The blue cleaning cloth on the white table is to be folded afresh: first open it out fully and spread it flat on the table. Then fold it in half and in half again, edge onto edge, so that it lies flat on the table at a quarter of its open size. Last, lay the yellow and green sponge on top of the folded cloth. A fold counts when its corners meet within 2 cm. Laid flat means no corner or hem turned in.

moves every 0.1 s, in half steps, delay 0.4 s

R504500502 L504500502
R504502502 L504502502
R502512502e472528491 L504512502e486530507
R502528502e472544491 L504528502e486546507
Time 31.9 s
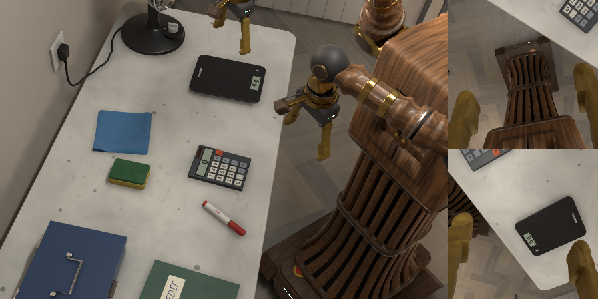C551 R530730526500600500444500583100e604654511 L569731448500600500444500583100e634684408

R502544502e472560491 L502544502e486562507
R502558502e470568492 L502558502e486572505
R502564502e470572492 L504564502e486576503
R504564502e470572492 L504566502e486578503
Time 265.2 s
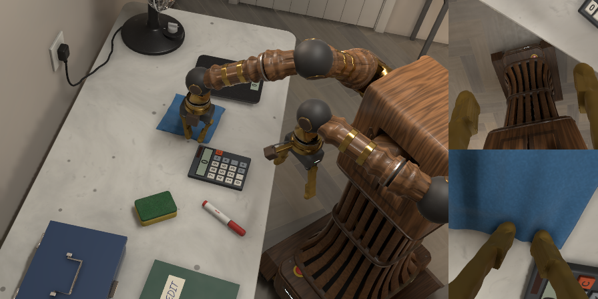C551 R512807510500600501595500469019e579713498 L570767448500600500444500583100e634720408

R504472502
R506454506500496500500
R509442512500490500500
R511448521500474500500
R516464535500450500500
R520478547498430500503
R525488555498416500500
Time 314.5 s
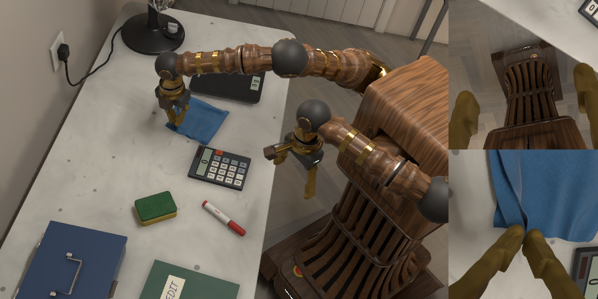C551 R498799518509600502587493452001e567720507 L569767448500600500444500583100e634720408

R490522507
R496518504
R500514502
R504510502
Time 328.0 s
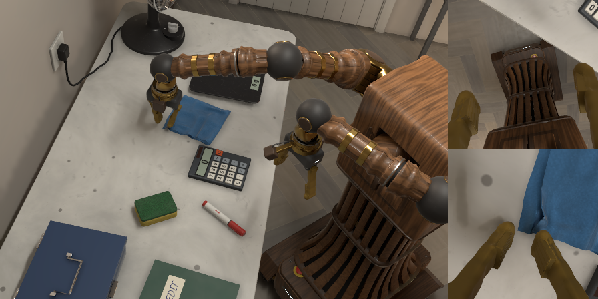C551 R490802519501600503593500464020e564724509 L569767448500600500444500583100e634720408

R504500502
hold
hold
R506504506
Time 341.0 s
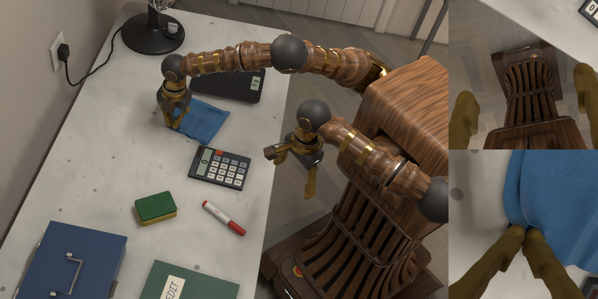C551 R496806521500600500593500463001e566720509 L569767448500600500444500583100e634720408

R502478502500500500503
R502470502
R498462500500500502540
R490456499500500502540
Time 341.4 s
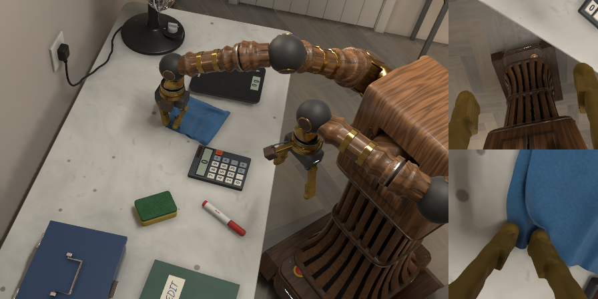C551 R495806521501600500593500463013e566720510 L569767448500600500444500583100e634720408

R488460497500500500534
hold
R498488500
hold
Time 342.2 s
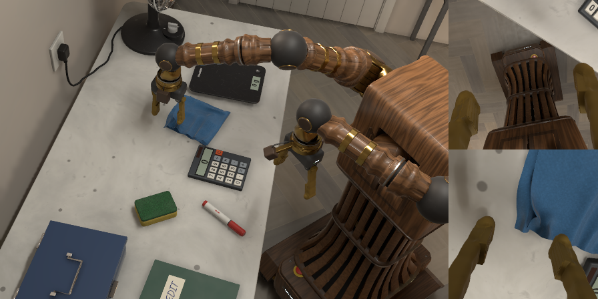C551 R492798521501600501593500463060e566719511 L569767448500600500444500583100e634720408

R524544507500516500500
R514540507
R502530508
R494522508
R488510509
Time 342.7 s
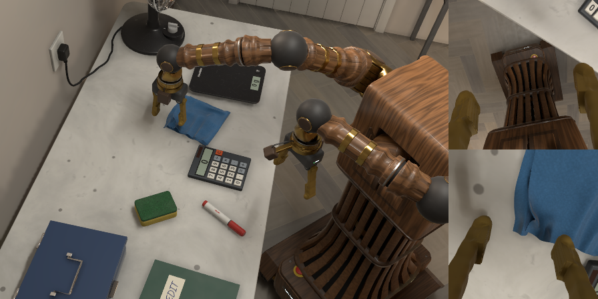C551 R494802521500600501591500458066e567719510 L569767448500600500444500583100e634720408

R486504509
R486500509
R489500511
R489500511
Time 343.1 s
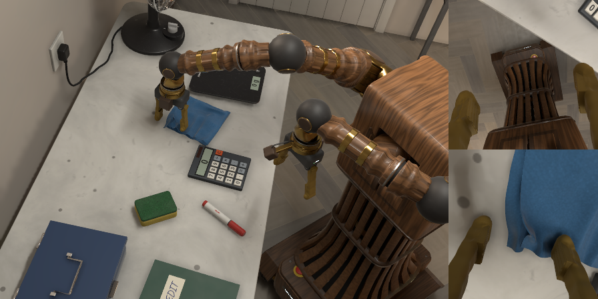C551 R494806522501600501590500456066e565721510 L569767448500600500444500583100e634720408

R489500511
R488500509
R488500509
R488500509
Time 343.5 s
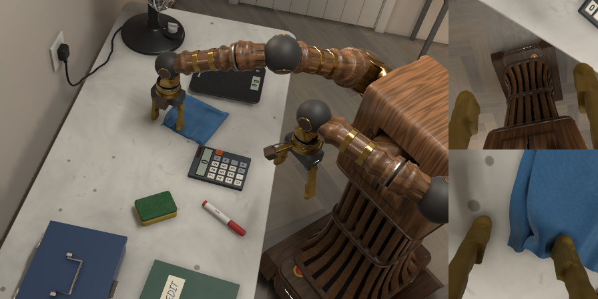C551 R491807524501600501590500456066e563723512 L569767448500600500444500583100e634720408

R490498509
R494498506
hold
hold
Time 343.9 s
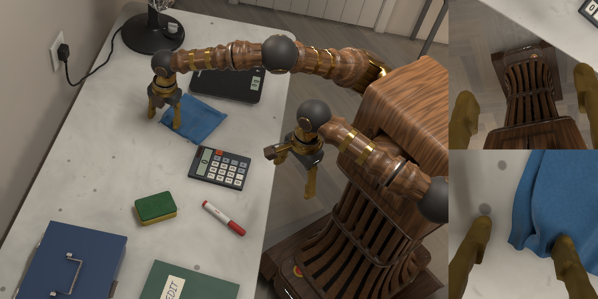C551 R489807525501600501590500456066e561725514 L569767448500600500444500583100e634720408

R502500502
hold
hold
hold
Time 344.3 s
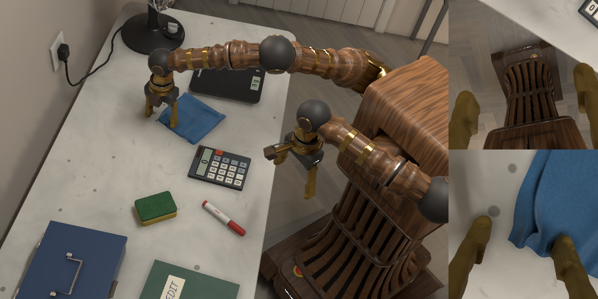C551 R487806526501600501590500456066e560726515 L569767448500600500444500583100e634720408

R504486502
R506474502498498502489
R512464499498490502500
R522464497500476500461e502502492
R538474494500454500500e511492485
R550486493500436500474
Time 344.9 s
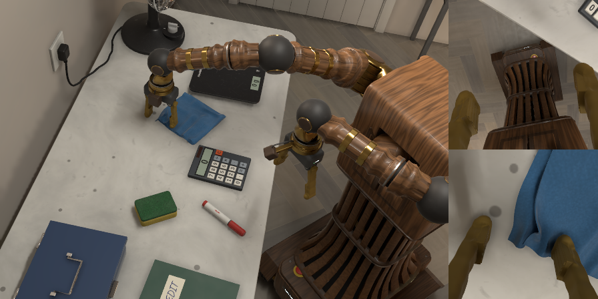C551 R487806526501600501590500456066e561725515 L569767448500600500444500583100e634720408

R550498493500438500500
R538506496500452500500
R524508497500472500500
hold
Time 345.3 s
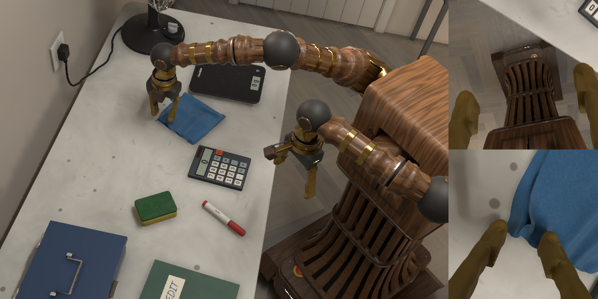C551 R490801525500600500596500471022e565719513 L569767448500600500444500583100e634720408

hold
hold
hold
R502506502
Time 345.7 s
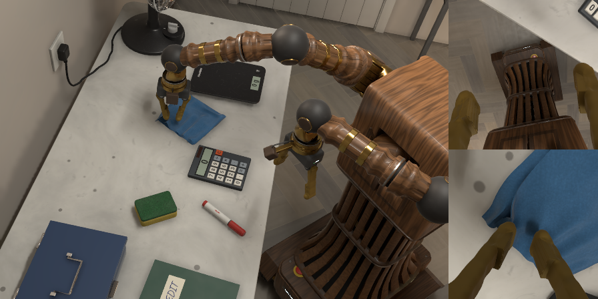C551 R496802524500600500600500496018e567716513 L569767448500600500444500583100e634720408

R502514502
R500520502
R500522502
R502518502
R502516502
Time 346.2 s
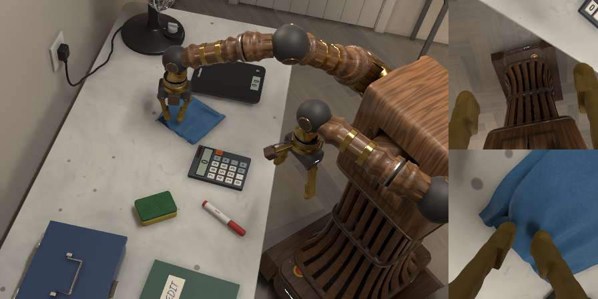C551 R496803524500600500600500497018e567716513 L569767448500600500444500583100e634720408

hold
hold
hold
R504490502
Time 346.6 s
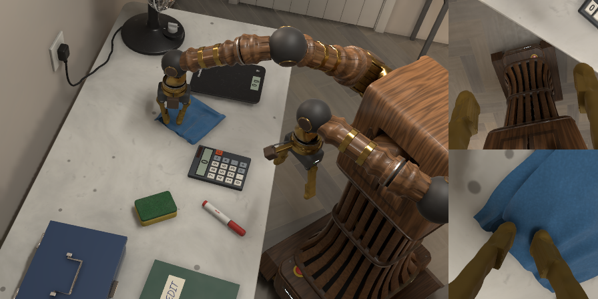C551 R496806524500600500600500497018e566718513 L569767448500600500444500583100e634720408

R502480502500500500503
R500470500504500500500
R496468500512500499511
R490474501530500498500
R484484503548500500512
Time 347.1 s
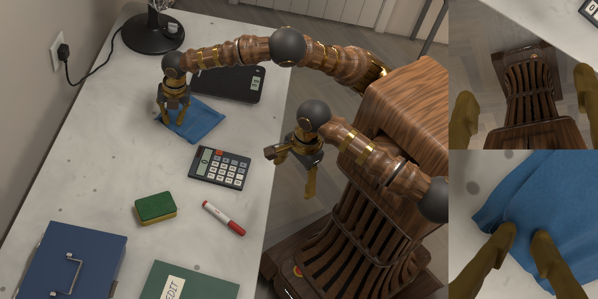C551 R496806524500600500600500497020e566718513 L569767448500600500444500583100e634720408

R480490501560498499500
R478492501566498499512
R478494501570498498500
R478494501570500498512
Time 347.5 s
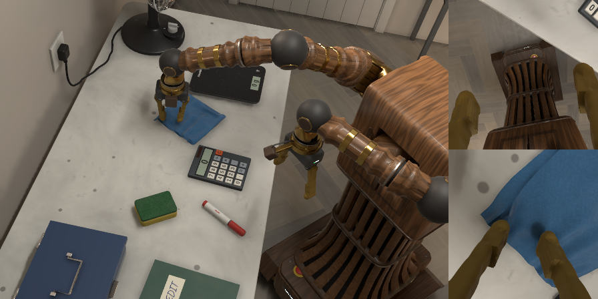C551 R494802524501599513600500497041e567720508 L569767448500600500444500583100e634720408

R480494501566500499500
R484494501560500499500
R494496504548500500500
R502498506532500500500
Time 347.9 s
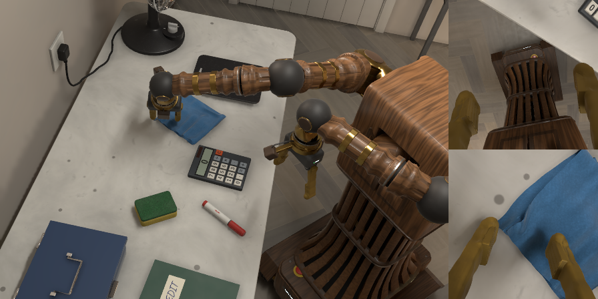C551 R489801524502587549600499498062e565735498 L569767448500600500444500583100e634720408

R510498507
hold
hold
hold
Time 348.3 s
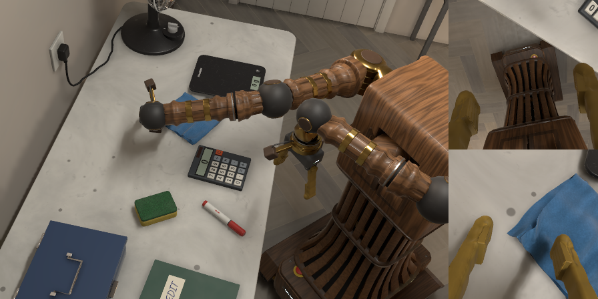C551 R485800524502570572600499497064e561750498 L569767448500600500444500583100e634720408

R514500509482512505491
R517500511466526508482
R515498515455536512500
R515496513449540515490
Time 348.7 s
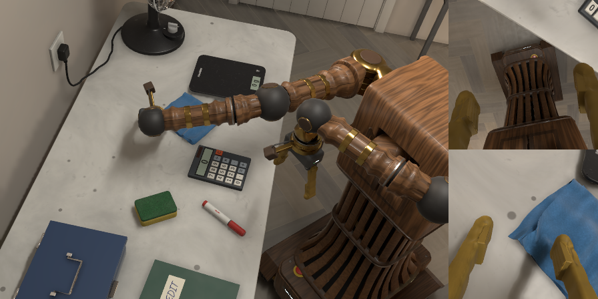C551 R485800524502568574600500497064e560751499 L569767448500600500444500583100e634720408

R515496513449540515500
R513496511447540515490
R511498511447540515500
R509498512447540515491
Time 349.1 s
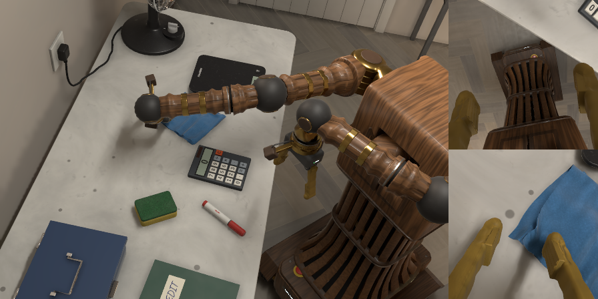C551 R485800525509581557598503481037e558746505 L569767448500600500444500583100e634720408

R509496510449540515500
R506496508449540515494
R506500508455536514500
R504506508463530512500
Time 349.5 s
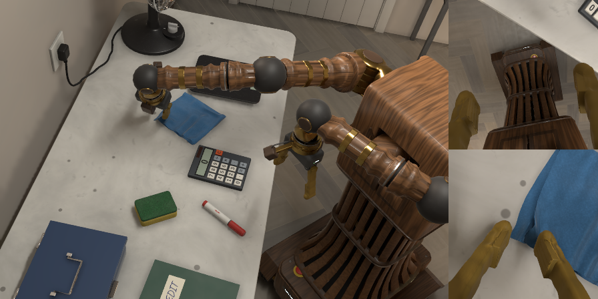C551 R486800527512595529591502458019e557736512 L569767448500600500444500583100e634720408

R504512506476520507500
R504518504
hold
R506508502
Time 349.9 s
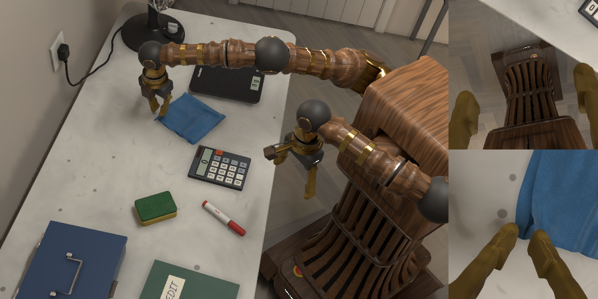C551 R486800528507600501580495441013e558728519 L569767448500600500444500583100e634720408

hold
hold
hold
R506508500
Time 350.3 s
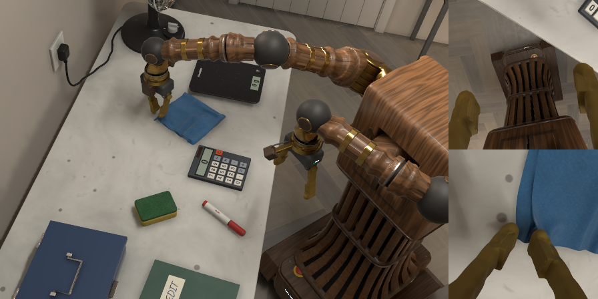C551 R486802528506600496578493437013e558728521 L569767448500600500444500583100e634720408

R506516500
R506522500
R506522502
R506518502
R506514502
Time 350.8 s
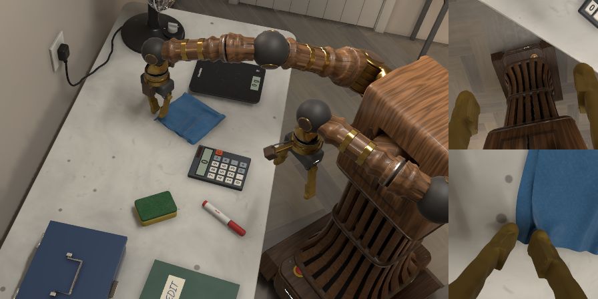C551 R486803528506600496578493437013e557728520 L569767448500600500444500583100e634720408

hold
R504504502
hold
hold
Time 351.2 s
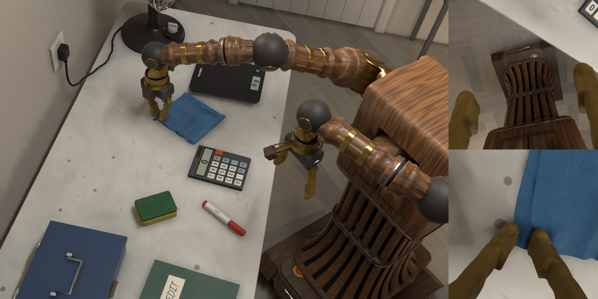C551 R486807528506600496578493438013e557729520 L569767448500600500444500583100e634720408

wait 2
R508502500500500500493
R510502497500500500493
R512502495500500500495
hold
